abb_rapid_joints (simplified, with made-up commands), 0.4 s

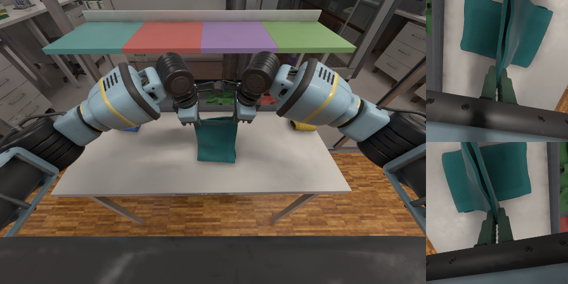R joints 99 26 -72 93 68 -87 -28, 574 -79 963, 27 15 -95, 96 0 27, 5. L joints 96 21 -67 94 63 -92 -26, 563 54 965, 27 -15 -95, -96 0 -27, 5. Torso joints 434. Base. Head 0 52. Camera 175 0 1338, 62 0 -78, 0 -100 0
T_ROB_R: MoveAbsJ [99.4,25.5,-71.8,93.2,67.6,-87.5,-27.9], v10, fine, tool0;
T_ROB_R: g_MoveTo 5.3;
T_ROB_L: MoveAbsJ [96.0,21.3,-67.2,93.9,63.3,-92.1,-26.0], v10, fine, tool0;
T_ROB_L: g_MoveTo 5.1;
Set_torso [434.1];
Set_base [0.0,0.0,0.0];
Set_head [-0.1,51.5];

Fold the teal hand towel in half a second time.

T_ROB_R: MoveAbsJ [98.8,22.3,-72.9,82.7,66.4,-83.2,-34.2], v150, fine, tool0;
T_ROB_R: g_MoveTo 3.7;
T_ROB_L: MoveAbsJ [95.6,18.3,-68.0,83.1,61.8,-87.4,-32.8], v150, fine, tool0;
T_ROB_L: g_MoveTo 0.0;
Set_head [0.0,51.4];
